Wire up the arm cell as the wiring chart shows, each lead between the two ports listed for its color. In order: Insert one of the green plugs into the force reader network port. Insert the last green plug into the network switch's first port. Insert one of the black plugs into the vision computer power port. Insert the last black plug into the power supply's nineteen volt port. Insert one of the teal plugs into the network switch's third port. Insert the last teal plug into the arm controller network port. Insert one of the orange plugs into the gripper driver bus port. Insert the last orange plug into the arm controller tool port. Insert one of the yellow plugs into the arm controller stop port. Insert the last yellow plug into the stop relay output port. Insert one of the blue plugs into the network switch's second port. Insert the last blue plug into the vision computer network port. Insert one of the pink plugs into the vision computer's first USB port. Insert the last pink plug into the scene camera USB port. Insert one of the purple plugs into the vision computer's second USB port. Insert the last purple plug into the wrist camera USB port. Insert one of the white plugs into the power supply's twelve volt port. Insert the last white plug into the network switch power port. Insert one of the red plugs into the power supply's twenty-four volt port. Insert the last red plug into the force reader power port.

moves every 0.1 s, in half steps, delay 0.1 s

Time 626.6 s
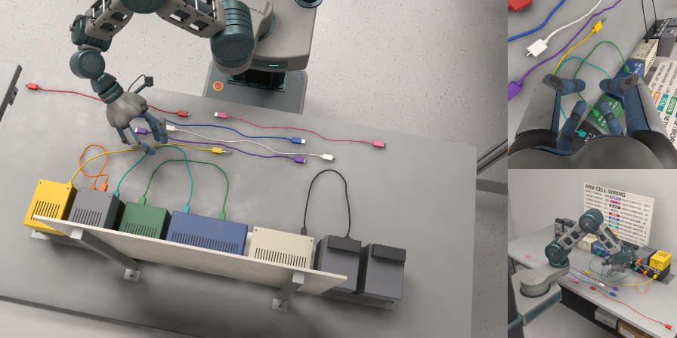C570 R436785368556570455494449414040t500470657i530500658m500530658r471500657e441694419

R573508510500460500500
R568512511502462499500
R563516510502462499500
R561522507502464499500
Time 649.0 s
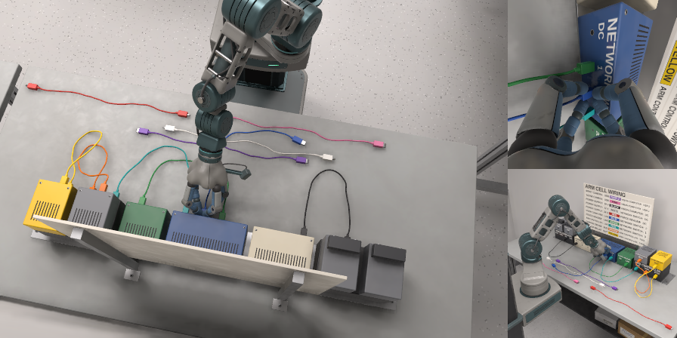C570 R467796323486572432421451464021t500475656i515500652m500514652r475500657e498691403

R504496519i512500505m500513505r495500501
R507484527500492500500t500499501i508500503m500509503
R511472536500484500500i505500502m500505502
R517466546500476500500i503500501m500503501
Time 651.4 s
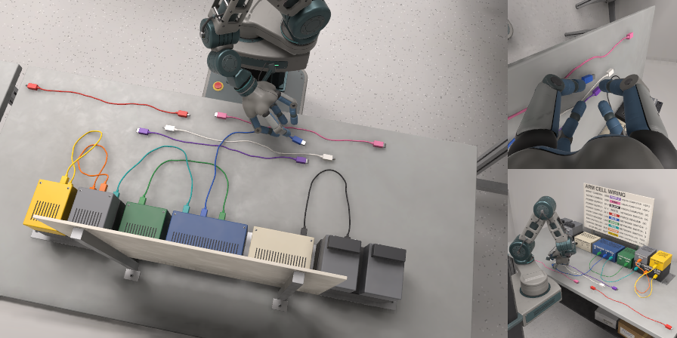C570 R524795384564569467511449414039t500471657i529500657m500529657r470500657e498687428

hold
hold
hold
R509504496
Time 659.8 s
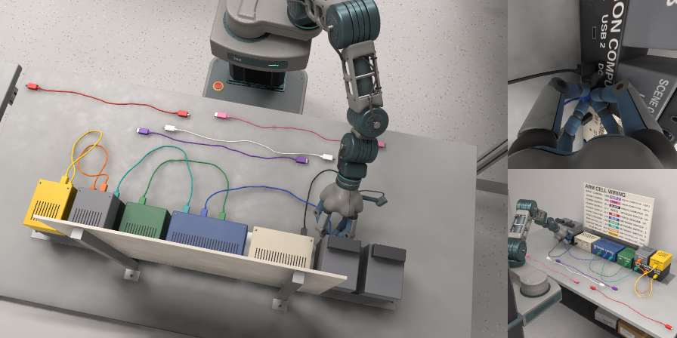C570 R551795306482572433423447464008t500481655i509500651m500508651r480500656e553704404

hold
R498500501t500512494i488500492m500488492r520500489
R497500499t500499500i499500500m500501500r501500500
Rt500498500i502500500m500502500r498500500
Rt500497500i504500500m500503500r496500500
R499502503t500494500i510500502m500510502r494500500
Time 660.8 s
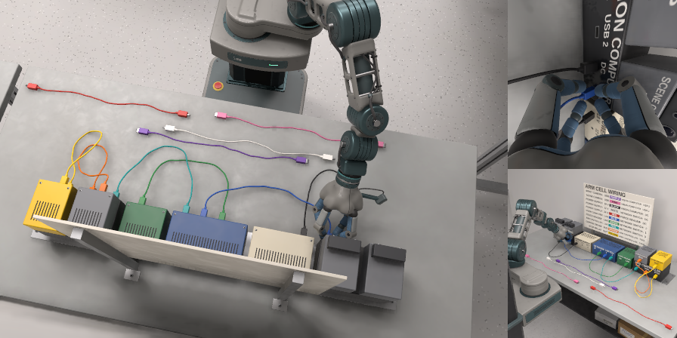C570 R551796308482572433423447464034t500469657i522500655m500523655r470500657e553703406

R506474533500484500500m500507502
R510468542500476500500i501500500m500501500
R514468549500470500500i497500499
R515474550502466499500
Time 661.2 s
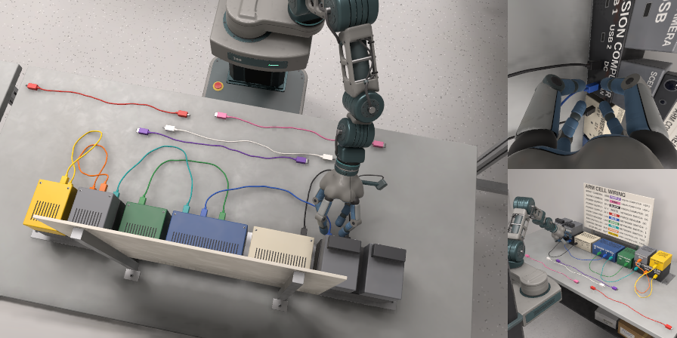C570 R553790315492571431429446454042t500470658i532500658m500531658r471500658e549694415

R515480553501466497500
R515486553501464497500m500499500
R519490555501464497500
R519494555501464497500
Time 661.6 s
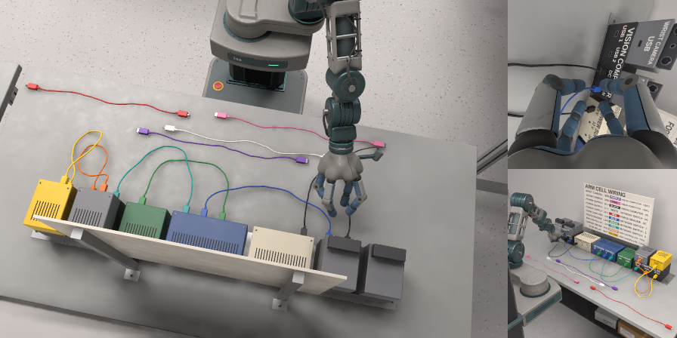C570 R557786327510571431443447437040t500471658i530500658m500530658r471500658e542687423

R521496558501462497500e472486529
R523496562501462497500
R524498566502464499500
R522500567502464499500
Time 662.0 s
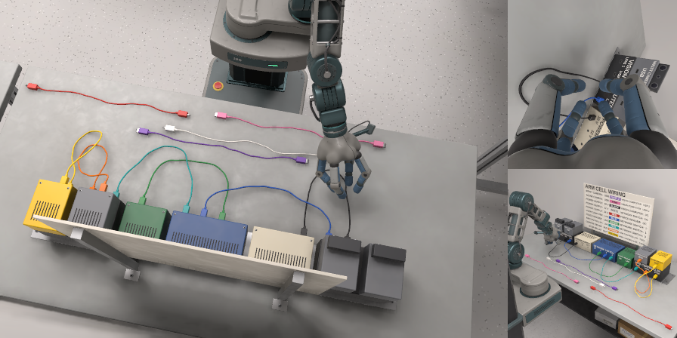C570 R562785341529571436461447424040t500471658i530500658m500530658r471500658e537684430

R523502569501462497500
R525502571501462497500
R525502568501464497500
R523504565502462496500
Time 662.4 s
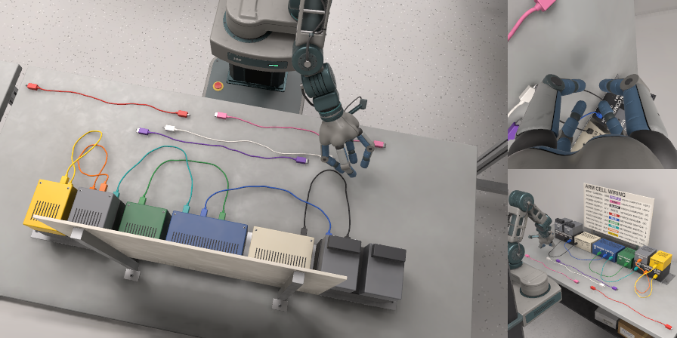C570 R568785356546571446483448417040t500471658i530500658m500529658r471500658e533682433

R522504560503462498500
R521506556502462499500
R522508553501464497500e485514493
R521514548502464496500e485518486
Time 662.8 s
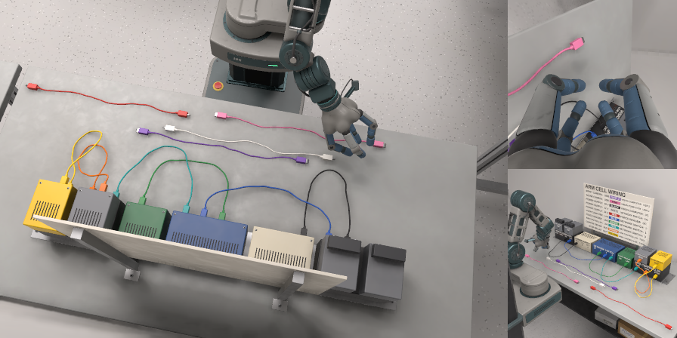C570 R573786369559570461505448415040t500471658i530500658m500529658r471500658e530683432

R524518545503464498500e489520474
R525526529502466499500
R526530521502470499500
R526534513500476500500
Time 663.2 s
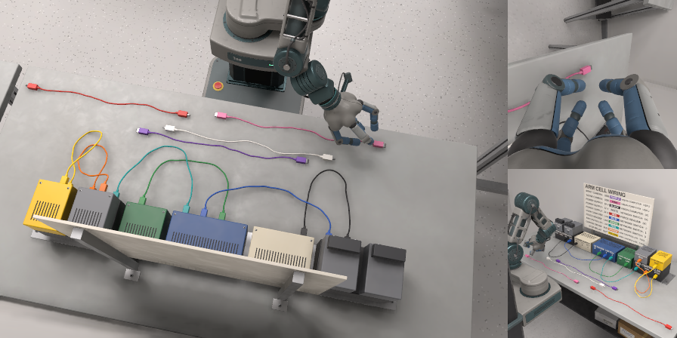C570 R579790378568570478526449418040t500471658i530500658m500529658r471500658e529688425

R525532505500484500500
R516520501500492500500
hold
hold
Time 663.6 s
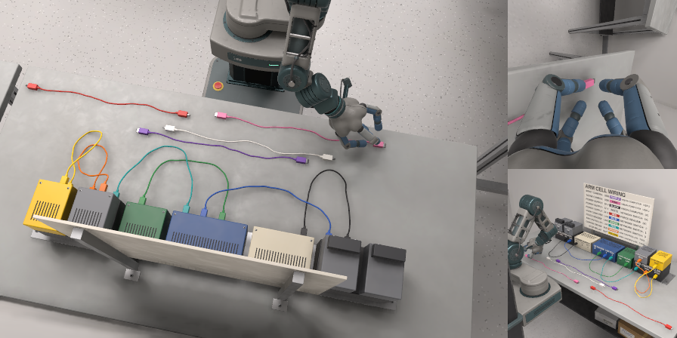C570 R583796379570570486534449421040t500471658i530500658m500529658r471500658e529691420

hold
hold
R510504498
R521508495
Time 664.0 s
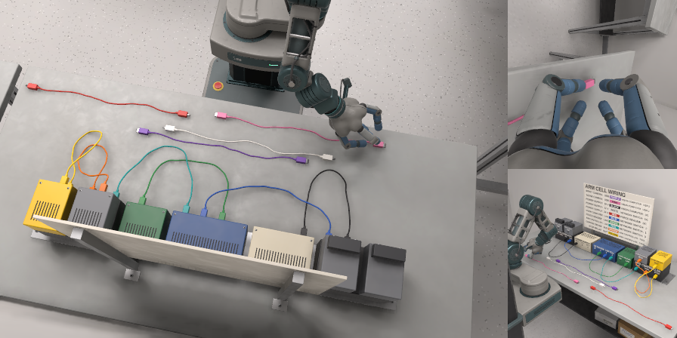C570 R584796379570570485534449421040t500471658i530500658m500529658r471500658e530691420

R530516494
R533520494502500499500
R528522495
R520520494
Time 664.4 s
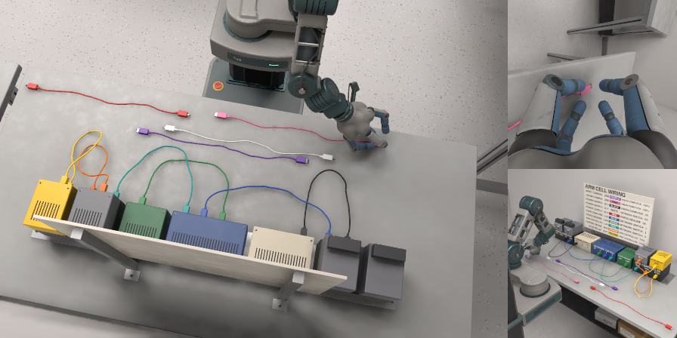C570 R590800378571569486534449421040t500471658i530500658m500529658r471500658e533695416

R512518499
R504514499
hold
R502504499
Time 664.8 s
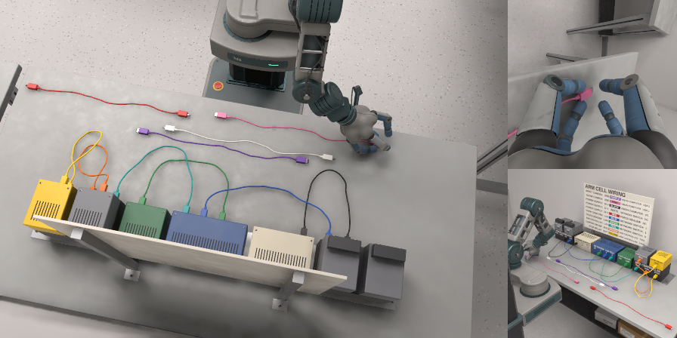C570 R592803377571569486534449421039t500472657i530500658m500529658r472500657e534696414

Rt500504500i495500500m500495500r504500500
hold
Rt500504501i495500500m500495500r504500501
Rt500504501i494500500m500495500r504500501
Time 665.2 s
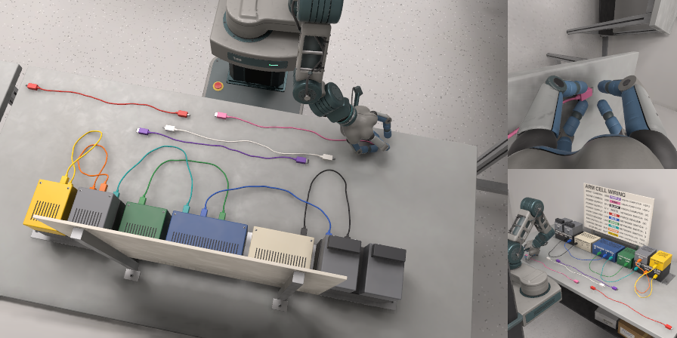C570 R592803377571569486534449421030t500476657i525500658m500525658r476500657e534697414

Rt500503499i493500498m500493498r505500498
Rt500509494i484500492m500484492r515500492
Rt500509494
Rt500509496i490500495m500490495r513500494
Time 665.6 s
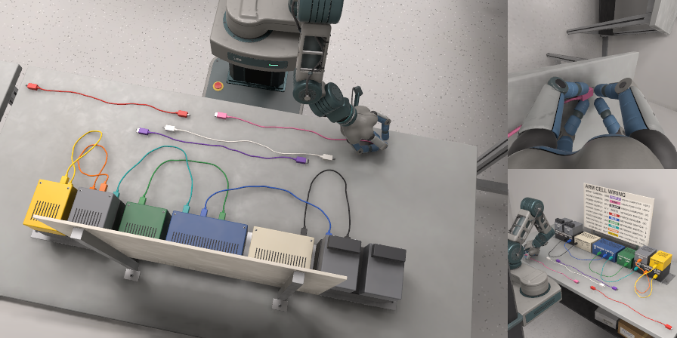C570 R592803377571569486534449421014t500479656i512500652m500512652r480500656e534697414

Rt500510496i493500497m500493497r515500493
Rt500511496r516500492
Ri494500497m500494497
R500498500
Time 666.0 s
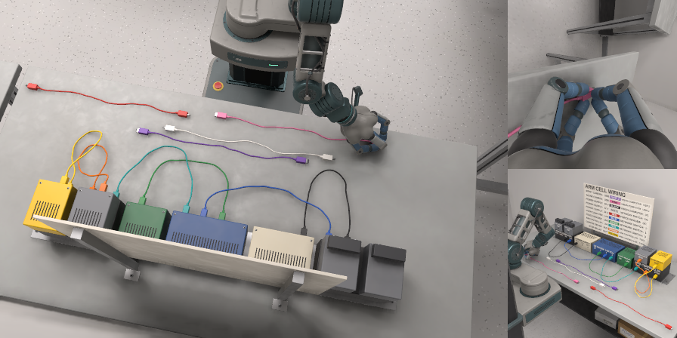C570 R592803377571569486534449421012t500479656i510500652m500510652r480500656e534697414

R502486499500506500500
R507472495500512500500
R518462490501520502500
R534460482501526502500
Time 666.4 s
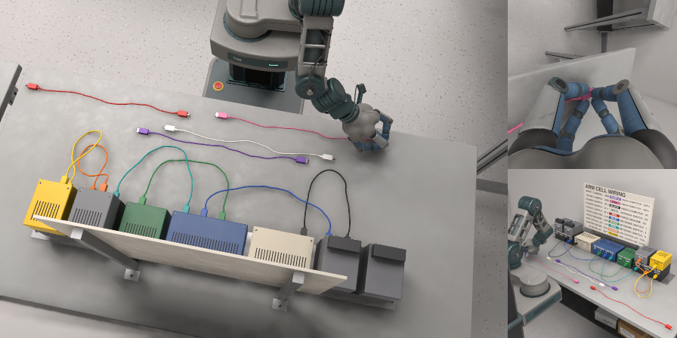C570 R594798376569570480527450418012t500479656i510500652m500510652r480500656e537692419

R553460471500530500500t500512495i492500496m500492496r519500491
R568462458500534500500t500514493i488500493m500488493r523500488
R581468451501536502500t500517491i485500490m500485490r526500485
R587474450499536503500t500519490i482500488m500482488r530500482
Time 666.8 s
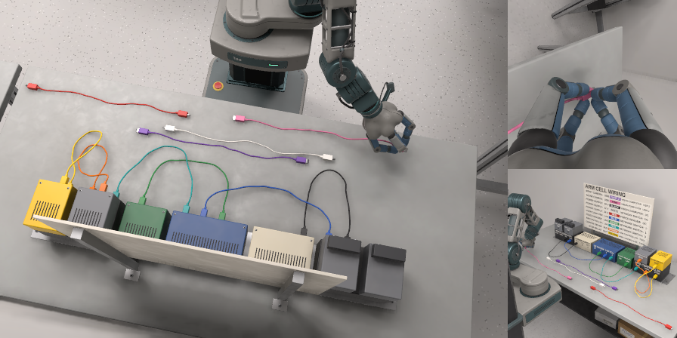C570 R607790367562570465507451413011t500480656i509500652m500509652r480500656e548689428

R591480449498536501500t500522488i479500485m500479485r533500479e567504519
R594484450498536501500t500524486i476500482m500476482r536500475e570508503
R593488448498536501500e573522500
R591490449500536500500e574540505
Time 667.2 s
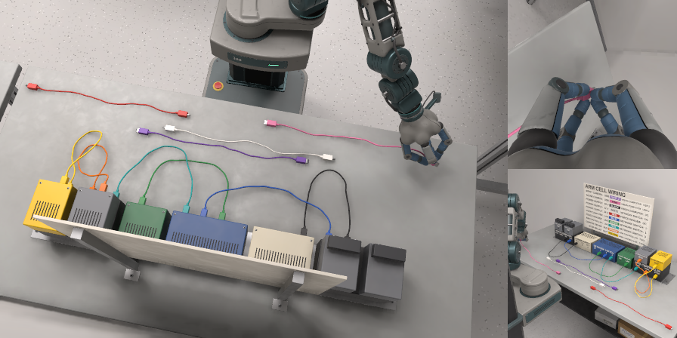C570 R627787355550571450485451414009t500480656i509500651m500509651r481500656e562691430

R586492455500538500500e576548504
R575496453498538501500e574554498
R552502449498538501500
R525506449500538500500
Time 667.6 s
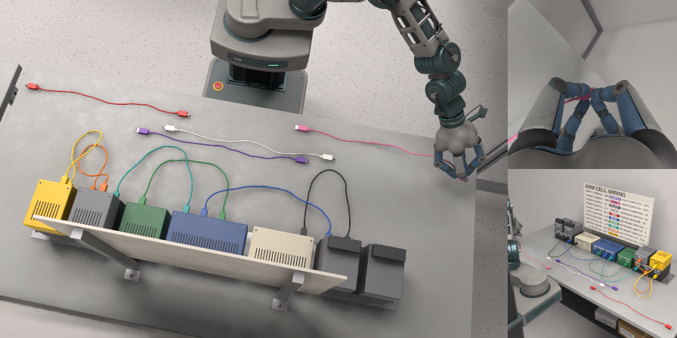C570 R643786345535571439462451421009t500480656i509500651m500509651r481500656e577702429

R492508447500538500500
R463512443498536501500
R439514443500534500500t500521488i480500485m500480485r533500478
R420514444500532500500t500519490i483500488m500483488r529500482
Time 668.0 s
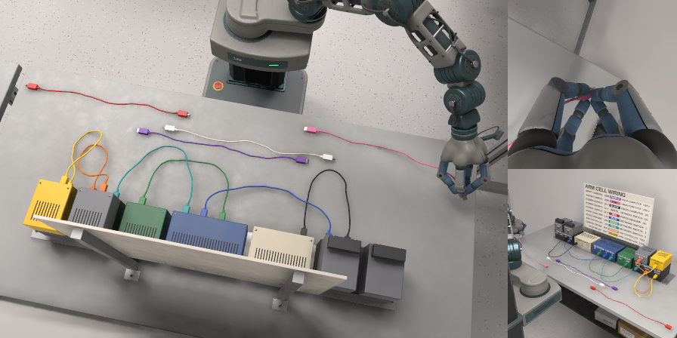C570 R636788333517572432442452434009t500480656i509500651m500509651r481500656e582710424

R410514448500530500500t500513494i490500494m500490494r522500488
R407514450500526500500t500509496i496500498m500496498r516500492
R405514451501524502500
R407514450501524502500i495500497
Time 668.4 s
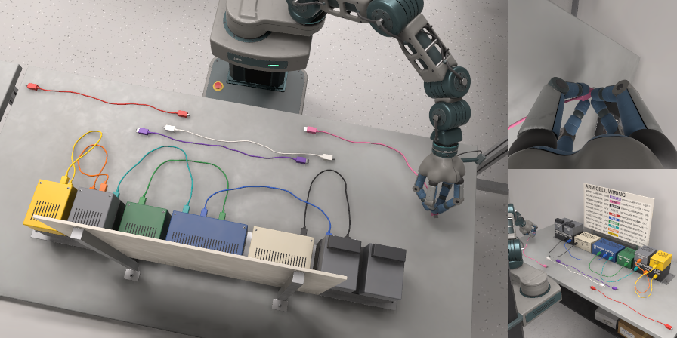C570 R616791322503572431430452447012t500479656i510500652m500510652r480500656e578711417

R408514452500524500500e480512468
R409514453500522500500e478516472
R418512455500520500500e478514469
R429510457500520500500
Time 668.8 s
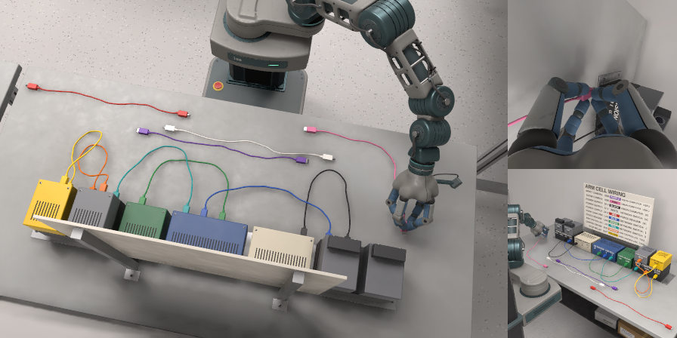C570 R597794311492572431422452459012t500479656i510500652m500510652r480500656e573713410

R444510461500516500500
R461506468500512500500
R480502482
hold
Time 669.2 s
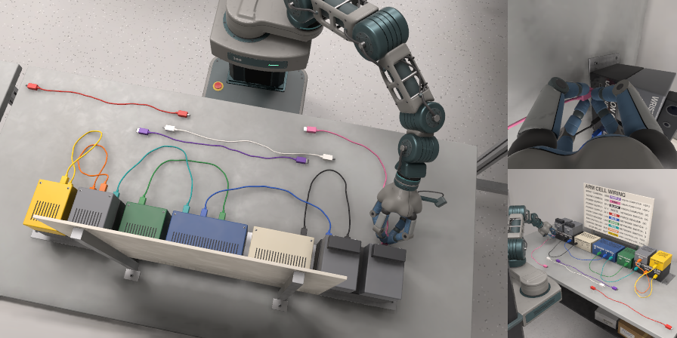C570 R587796304485572433419452466012t500479656i510500652m500510652r480500656e571716405

R500498500498500501500
hold
R500500500
hold
R502498496501500497500
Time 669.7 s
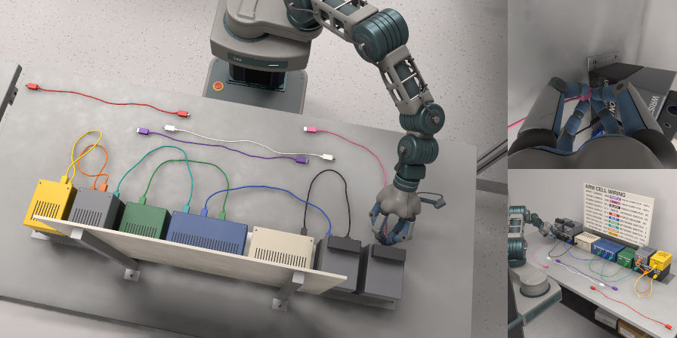C570 R587795304485572432419452467012t500479656i510500652m500510652r480500656e571716405

R504498492502500496500
R502498489
R499500491
R499500491
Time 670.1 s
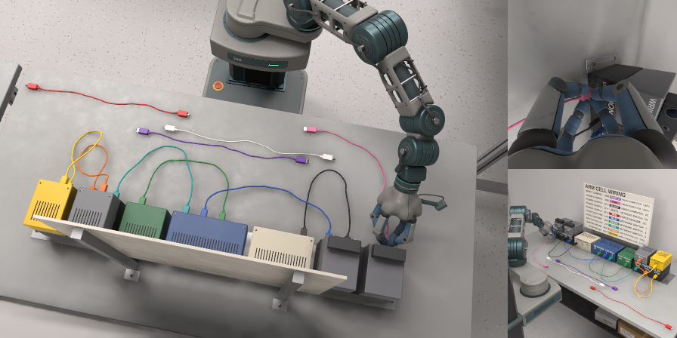C570 R588795303486573433418453466012t500479656i510500652m500510652r480500656e570717403

R499500491
R496500491
R496500491
R499498491
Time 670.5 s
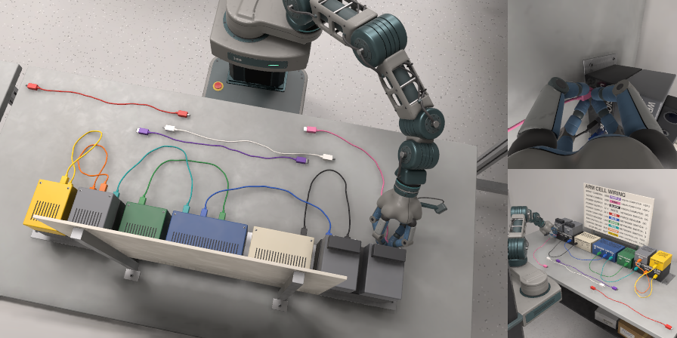C570 R587795301486573433418453466012t500479656i510500652m500510652r480500656e570717402

R499500491t500512494i492500495m500492495r519499490
R499500491t500514493i488500493m500488493r523499487
Rt500517491i485500490m500485490r526499484
Rt500519490i482500488m500482488r530499481
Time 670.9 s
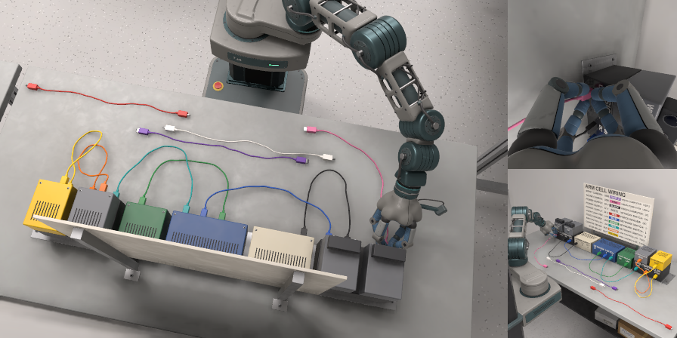C570 R588795300486573433418453466011t500480656i510500652m500510652r480500656e570718401

Rt500521488i479500485m500479485r533499478
Rt500523486i476500482m500476482r536499475
R496500488r536499475
R496502483m500477482r536499475
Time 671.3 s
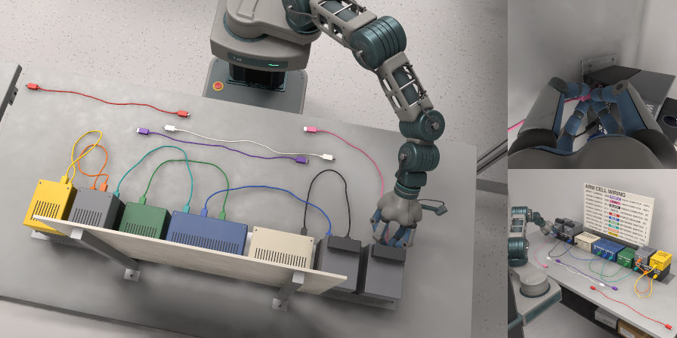C570 R588795300486573433418453466009t500480655i509500651m500509651r480500656e570718401

R494502477r536499475
R495502475
hold
hold
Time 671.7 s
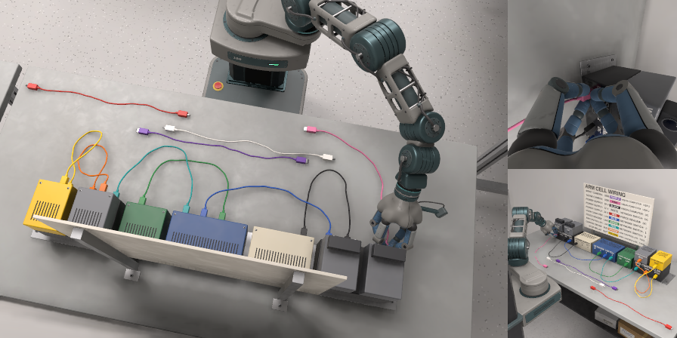C570 R587796298486574434418453466009t500481655i509500651m500509651r480500656e570719399

R498498489
R499498496
R500498500
R501498504
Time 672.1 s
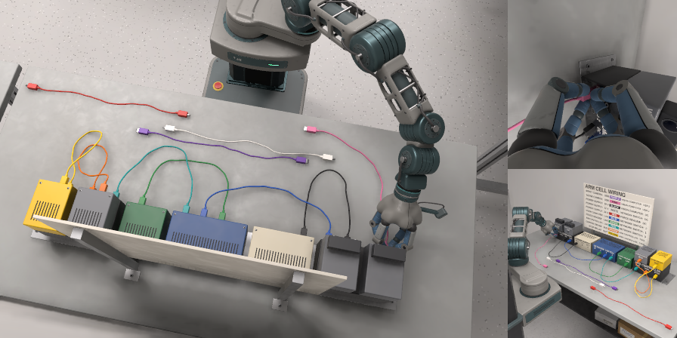C570 R587795298486573433418453466009t500481655i509500651m500509651r480500656e570719400

hold
R499500503t500521488i480500485m500480485r533500478
Rt500519490i483500488m500483488r529500482
R502498503t500515493i488500493m500488493r524500487
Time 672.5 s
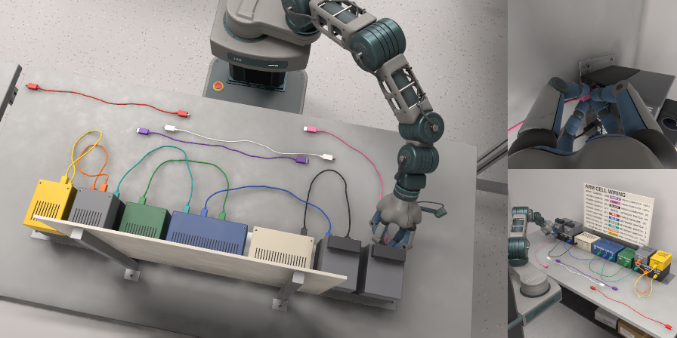C570 R587795299486573433418453466009t500481655i509500651m500509651r480500656e570718400

Rt500512494i490500493m500490493r520500489
R500500500t500504498i496500498m500496498r507500497
R499502498t500499500i501500500m500501500r499500500
Rt500497500i503500500m500502500r497500500
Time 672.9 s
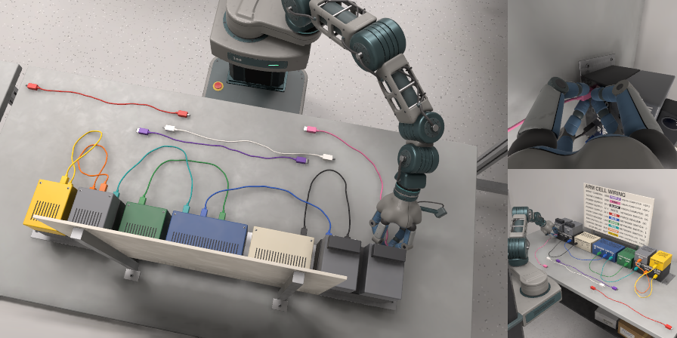C570 R587795299486573433418453466013t500479656i510500652m500511652r479500657e570719400

Rt500496500i505500500m500504500r496500500
R499500503t500493500i513500503m500512503r494500500
R501500504t500492501i515500505m500514504r493500500
R501498512t500496501i518500506m500515505
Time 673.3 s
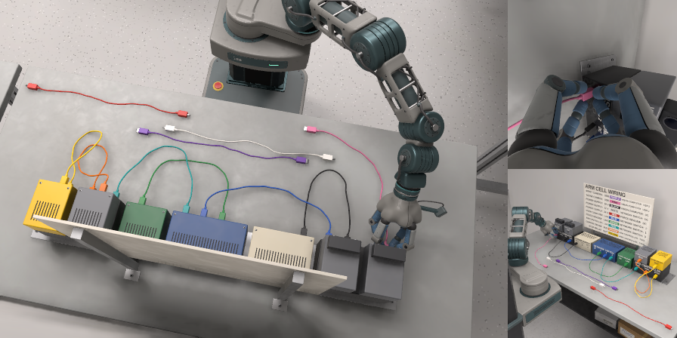C570 R588796300486573433418453466028t500471656i518500653m500518654r473500657e570718401

R500496514500502500500i517500505m500514504r498500500
R501484523500510500500i516500504m500512503
R502472535500518500500i513500503m500506501
R503466549500526500500i504500501m500500501
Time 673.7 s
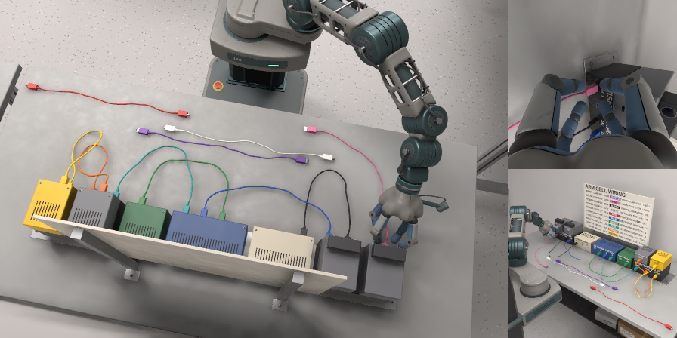C570 R588792305482573434416453472043t500470657i535500658m500532658r470500657e572716405

R497466558498532501500i496500500m500497500
R490472563499536503500i493500499
R485480566501538502500
R477486569501540502500
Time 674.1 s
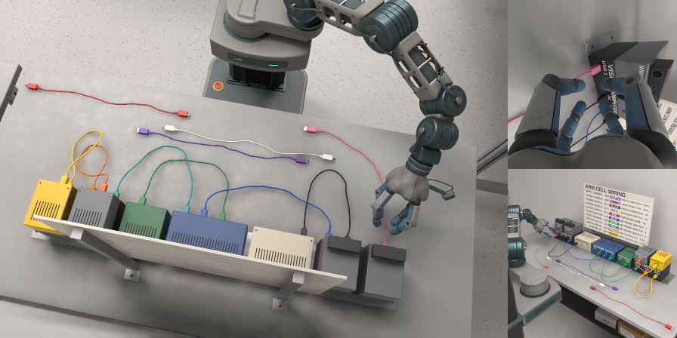C570 R586786318466573440412453493041t500470657i531500658m500530658r470500657e578714412

R474490571499540503500
R470494577499540503500
R468498583499540503500e521510527
R464498588501540504500e517508527
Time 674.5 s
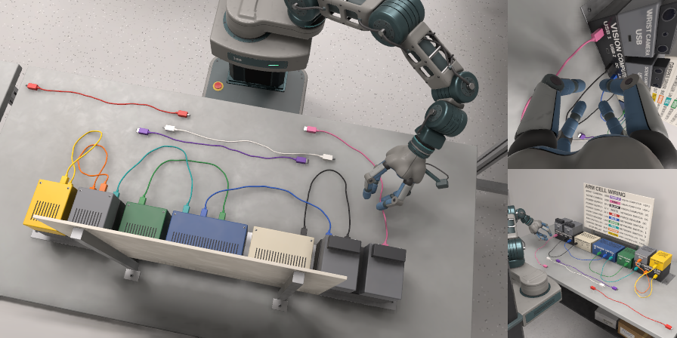C570 R579785335450572452414453519040t500470657i530500658m500530658r470500657e582715418

R463500591502538503500e513500525
R462500592502538503500e509498528
R460500593499540503500e507492524
R465502590501540502500e502482513
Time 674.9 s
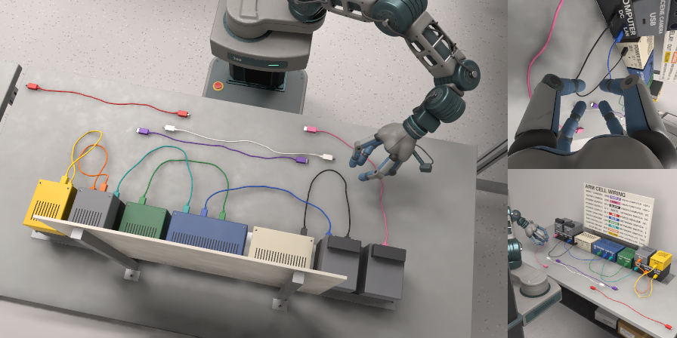C570 R571785355438571468423452542040t500470657i530500658m500530658r470500657e584714424

R466504584502540503500e498474504
R465506580502540503500e498476497
R466508574502540503500e495482496
R467512569501540502500e493486493
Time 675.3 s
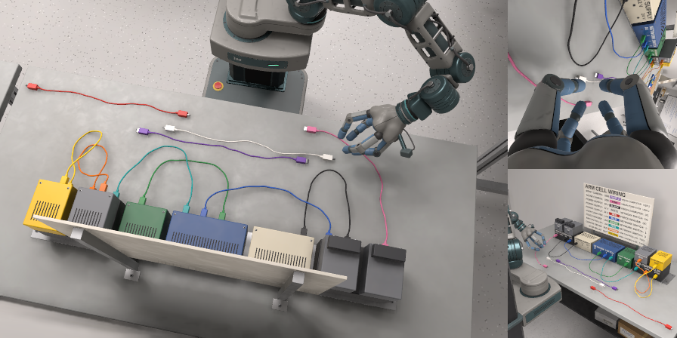C570 R564786373430570487439450561040t500470657i530500658m500530658r470500657e583708425

R467516562503540501500e488486489
R463524552503536501500e486492487
R464530542503532501500e486500487
R467534530503526501500
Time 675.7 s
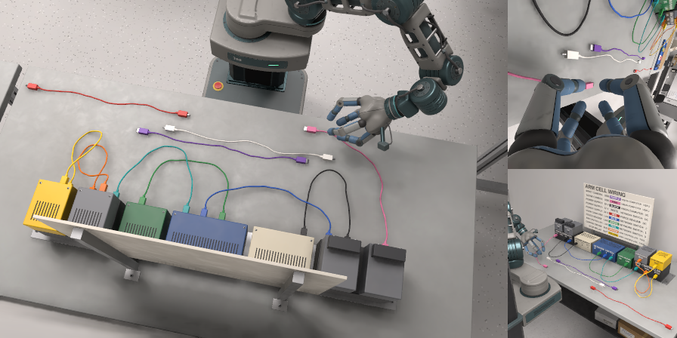C570 R557791385429570506457449575040t500470657i530500658m500530658r470500657e580707424

R471534518500520500500
R481522508
hold
hold
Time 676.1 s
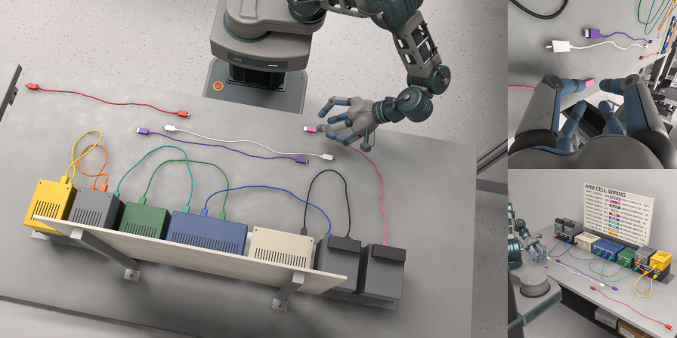C570 R553795387429570512464449578040t500470657i530500658m500530658r470500657e579708422

hold
R490504500
R478510500
R471514500
R468518503501502502500
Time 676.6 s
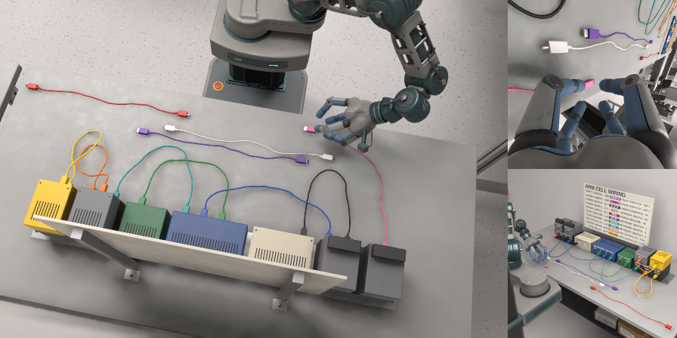C570 R550797387429570512464449578040t500470657i530500658m500530658r470500657e577708422

R471522503
R480522502
R487518502
R493514500
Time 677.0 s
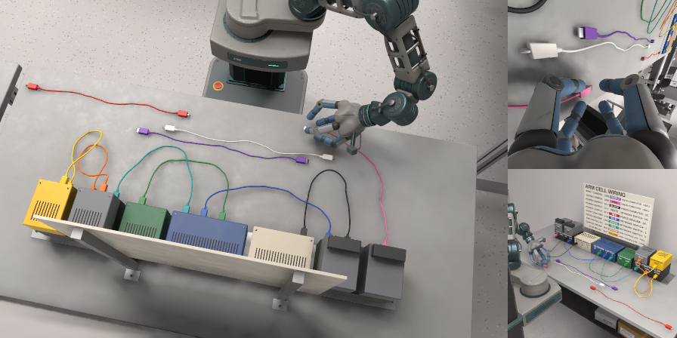C570 R545801388429569513465448578040t500470657i530500658m500530658r470500657e576709421

hold
Rr500500501
Rt500503501i495500500m500494500r504500501
Rr505500501
Rt500504501i495500500m500494500
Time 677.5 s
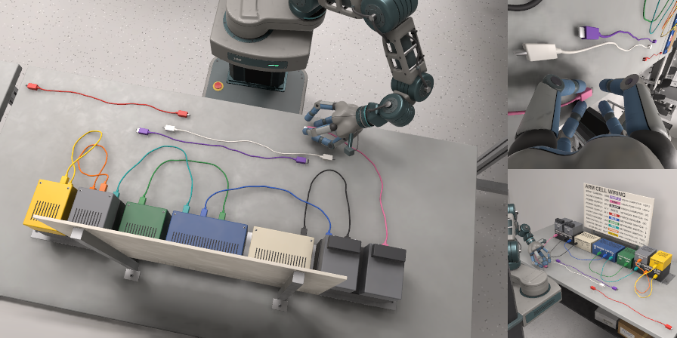C570 R544803388429569513465449578035t500473657i528500658m500527658r473500657e576710421

Rt500505500i495500500m500495500r505500500
Rt500501499i498500499m500498499r502500499
Rt500511495i483500492m500483492r517500492
Rt500519489i471500483m500470482r530500482
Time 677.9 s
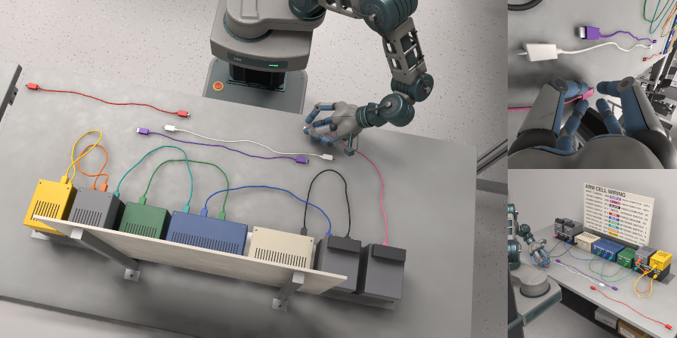C570 R544803388429569513465449578026t500477657i523500657m500522657r477500657e576710421

Rt500525486i466500477m500465476r536500476
Ri476500483m500476482
Rt500522487i478500484m500479484
Rt500522488i479500485r533500478
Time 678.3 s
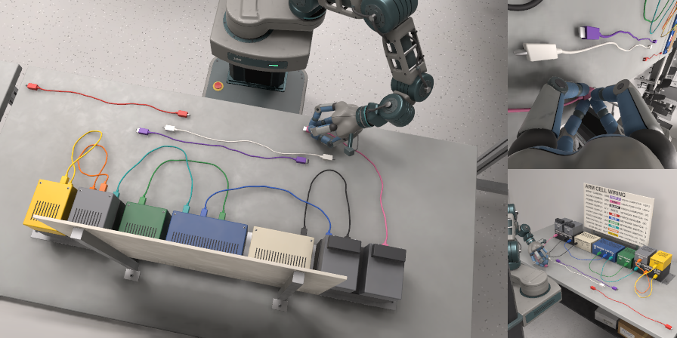C570 R544803388429569513465449578009t500480655i510500651m500508651r481500656e576710421

Rm500479485
hold
R500498500500498500500
R500486500500492500500t500523487i478500484m500478483r534500476
R501470497500486500500
R500458490500478500500
R502454482500472500500
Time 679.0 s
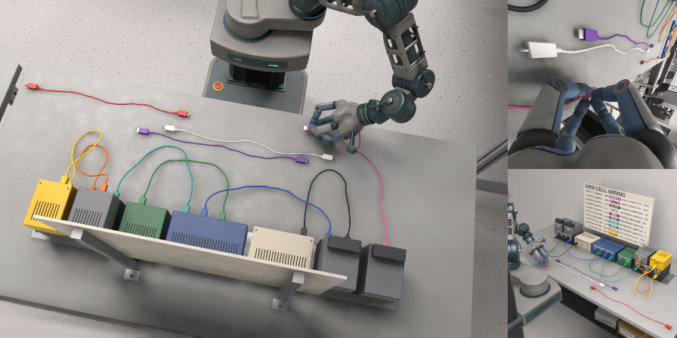C570 R544798387428569508459449575009t500480655i510500651m500508651r481500656e575705425

R506456469500468500500
R508460458500464500500
R509466450500462500500
R510472444499460498500
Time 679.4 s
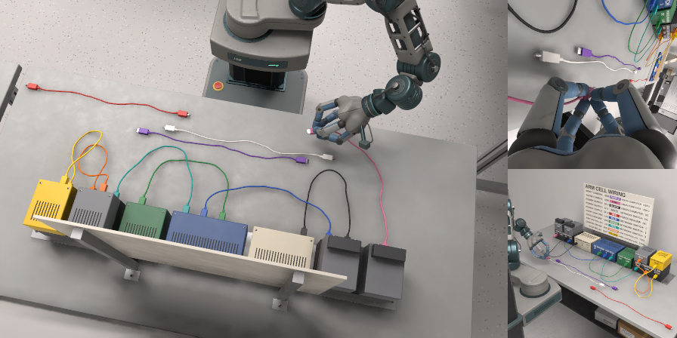C570 R546789379429570490441449562009t500480655i510500651m500508651r481500656e573699429

R513478438499460498500
R511482432500462500500
R513484423497462499500
R515486419497460499500
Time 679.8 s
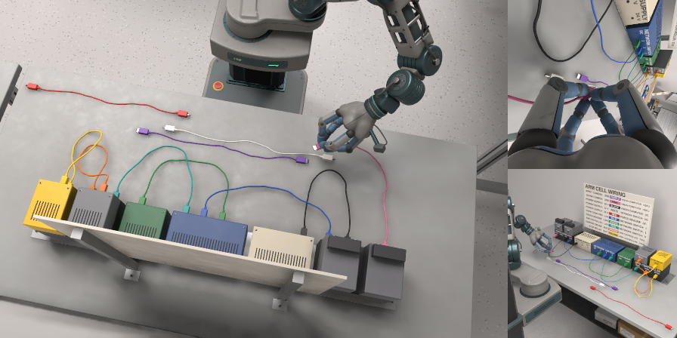C570 R548785364435570470425449543009t500480655i510500651m500508651r481500656e570696428

R516486418499460498500
R515488417499460498500
R514488418499460498500
R514488422499460498500
